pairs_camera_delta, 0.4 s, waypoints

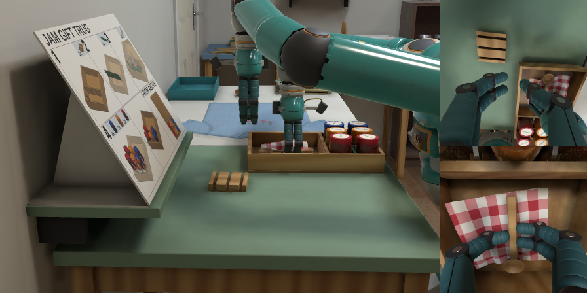R 172 18 1337, 1 96 29, -1 29 -96, 8, tips 0 -14 130, 12 12 130, -12 11 131. L 64 -69 1201, 2 96 29, 7 -30 95, 18, tips 0 18 146, 12 -17 146, -12 -17 146. Base. Camera 427, -1 -96 -29

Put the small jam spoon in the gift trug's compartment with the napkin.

R: position x=+0 y=+6 z=+2 rotation rx=+0.6 ry=+0.1 rz=-0.2 grip=-8 thumb thumb_x=+0 thumb_y=+2 thumb_z=-2 index index_x=+0 index_y=-3 index_z=-1 middle middle_x=+0 middle_y=-3 middle_z=-1 | L: position x=+0 y=+0 z=+1 rotation rx=-0.2 ry=-0.1 rz=+0.5 thumb thumb_x=+0 thumb_y=+1 thumb_z=+0 index index_x=+0 index_y=+0 index_z=+0 middle middle_x=+0 middle_y=+0 middle_z=+0 | base forward=+0 left=+0 turn_left=+0.0
